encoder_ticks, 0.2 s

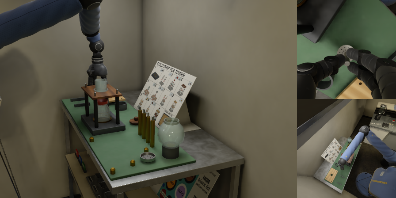R joints 115 6 -114 106 -63 18 55, 658 132 109, 0 0 -100, -70 71 0, 1, tips 0 -13 177, 15 8 177, -15 13 179. Torso joints 603. Base. Camera 482 -1605 643, 24 92 -31, 97 -25 1
3362,2119,750,3255,1332,2254,2670,1,0,-13,177,15,8,177,-15,13,179,603,0,0,2048

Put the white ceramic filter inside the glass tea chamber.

3378,2120,763,3250,1317,2283,2664,0,0,-9,175,15,8,177,-15,7,177,603,0,0,2048
